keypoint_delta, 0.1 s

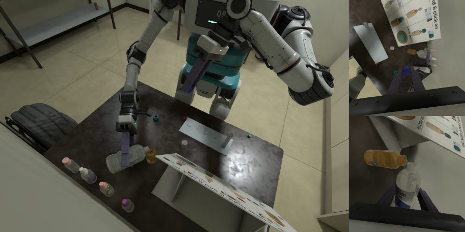R -135 595 230, 9 34 -94, -1 -94 -34, 62. L 70 386 421, -40 89 -24, -59 -45 -67, 26. Base. Camera 695, 5 79 61, 100 -6 0

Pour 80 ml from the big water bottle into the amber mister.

R500499501499495498501505501 L500500500503502504497497497 B500500500
